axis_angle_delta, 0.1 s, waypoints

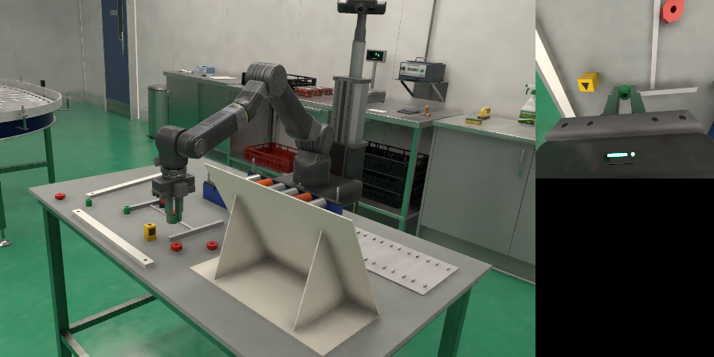R 753 71 53, 0 0 -100, -100 1 0, 18. Base. Camera 1420 1067 569, -69 -66 -31, -71 71 6

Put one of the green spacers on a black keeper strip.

position: -4.5 4.0 3.7; rotation: 0.44 -0.57 -0.69 0.2; gripper: 0.6
base: 0.0 0.0 0.0
